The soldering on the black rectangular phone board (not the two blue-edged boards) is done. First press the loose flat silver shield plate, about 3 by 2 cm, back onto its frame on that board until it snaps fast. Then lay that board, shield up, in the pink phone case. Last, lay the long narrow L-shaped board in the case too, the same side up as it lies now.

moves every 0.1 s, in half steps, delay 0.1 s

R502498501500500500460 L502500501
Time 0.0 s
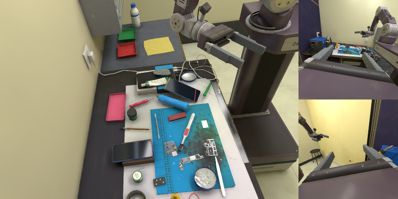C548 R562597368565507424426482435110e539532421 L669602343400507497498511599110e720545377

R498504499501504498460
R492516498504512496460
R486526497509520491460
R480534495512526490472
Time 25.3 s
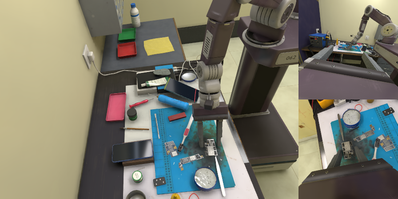C548 R535673343500586449400500499050e548553388 L670617343400507497498511599110e720560377

R502498501
R502494501
R499490502
R501484503
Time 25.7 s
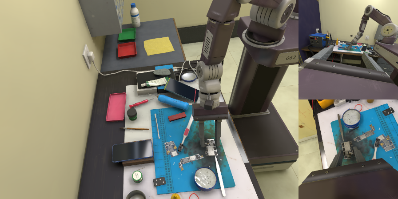C548 R535672343500586450400500499041e548552388 L669617343400507497498511599110e720560377

R501480503
R502484501
R500490500
hold
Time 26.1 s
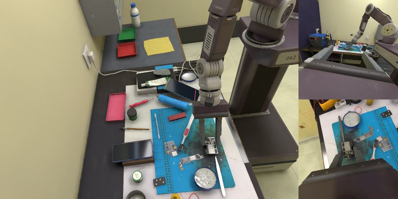C548 R535669343500586450400500499041e550550390 L669617343400507497498511599110e720560377

R499496502
hold
hold
hold
R488480507499506502500
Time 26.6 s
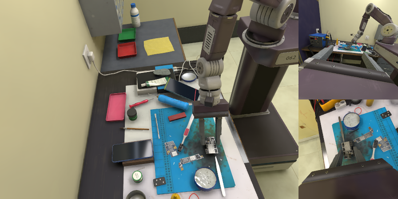C548 R535669343500586450400500499041e550549390 L669617343400507497498511599110e720560377

R471460514500510504500
R453448524501518507500
R441448529502528510500
R433456532504534511500
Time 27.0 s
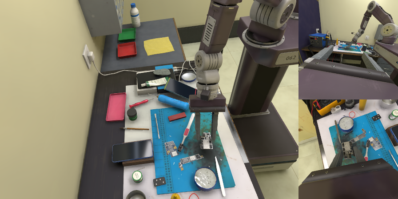C548 R529662345494586450400497507041e552544394 L669617343400507497498511599110e720560377

R430466533505534509500
R428478534504536506500
R427488535504538504500
R427494535505538503500
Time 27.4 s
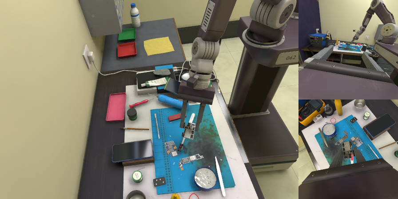C548 R517656351479587454404492527041e554540399 L670617343400507497498511599110e720560377

R427498535505536503500
R429500536505536503500
R430498537504538502500
R429498536502538501500
